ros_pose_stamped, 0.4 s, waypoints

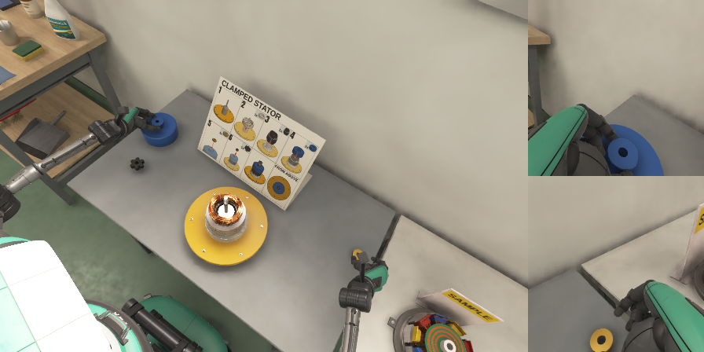R 630 -430 51, 56 36 -75, 54 -84 0, 32, tips 15 14 124, 15 79 125, 6 44 74, -10 40 66, -21 39 59. L 645 456 66, 61 -46 -64, -60 -80 0, 22, tips 15 -21 124, 15 -72 125, 6 -44 70, -10 -40 62, -21 -39 56. Base. Camera 202 -225 932, 48 21 -85, 54 -84 10
right_pose: {position: {x: 0.6299, y: -0.4303, z: 0.0508}, orientation: {x: -0.898, y: -0.261, z: -0.341, w: 0.099}}
right_gripper: {position: 0.0319}
right_thumb: {thumb_x: 0.0152, thumb_y: 0.0143, thumb_z: 0.1240}
right_index: {index_x: 0.0148, index_y: 0.0789, index_z: 0.1252}
right_middle: {middle_x: 0.0061, middle_y: 0.0436, middle_z: 0.0745}
right_ring: {ring_x: -0.0097, ring_y: 0.0405, ring_z: 0.0659}
right_little: {little_x: -0.0215, little_y: 0.0392, little_z: 0.0594}
left_pose: {position: {x: 0.6454, y: 0.4557, z: 0.0664}, orientation: {x: 0.859, y: -0.289, z: 0.402, w: 0.133}}
left_gripper: {position: 0.0222}
left_thumb: {thumb_x: 0.0150, thumb_y: -0.0207, thumb_z: 0.1241}
left_index: {index_x: 0.0149, index_y: -0.0720, index_z: 0.1251}
left_middle: {middle_x: 0.0061, middle_y: -0.0438, middle_z: 0.0696}
left_ring: {ring_x: -0.0099, ring_y: -0.0400, ring_z: 0.0618}
left_little: {little_x: -0.0208, little_y: -0.0393, little_z: 0.0559}
base: {forward: 0.0000, left: 0.0000, turn_left: 0.000}

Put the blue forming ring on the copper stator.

right_pose: {position: {x: 0.6298, y: -0.4301, z: 0.0511}, orientation: {x: -0.898, y: -0.261, z: -0.341, w: 0.099}}
right_gripper: {position: 0.0321}
right_thumb: {thumb_x: 0.0148, thumb_y: 0.0140, thumb_z: 0.1242}
right_index: {index_x: 0.0147, index_y: 0.0791, index_z: 0.1252}
right_middle: {middle_x: 0.0061, middle_y: 0.0436, middle_z: 0.0747}
right_ring: {ring_x: -0.0097, ring_y: 0.0404, ring_z: 0.0651}
right_little: {little_x: -0.0213, little_y: 0.0392, little_z: 0.0595}
left_pose: {position: {x: 0.6455, y: 0.4556, z: 0.0707}, orientation: {x: 0.858, y: -0.289, z: 0.403, w: 0.133}}
left_gripper: {position: 0.0075}
left_thumb: {thumb_x: 0.0163, thumb_y: -0.0404, thumb_z: 0.1201}
left_index: {index_x: 0.0176, index_y: -0.0516, index_z: 0.1202}
left_middle: {middle_x: 0.0061, middle_y: -0.0438, middle_z: 0.0652}
left_ring: {ring_x: -0.0098, ring_y: -0.0405, ring_z: 0.0577}
left_little: {little_x: -0.0207, little_y: -0.0398, little_z: 0.0528}
base: {forward: 0.0000, left: -0.0001, turn_left: 0.000}
